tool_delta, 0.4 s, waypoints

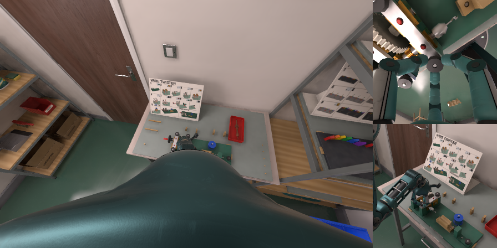R -10 793 250, 0 100 0, 19 0 -98, 25, tips 0 -21 151, 18 10 152, -17 10 153. Base. Camera 919, 0 87 50, 100 0 0

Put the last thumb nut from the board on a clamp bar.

R502500499500500500502t500499499i501501499m500499499 B500500500
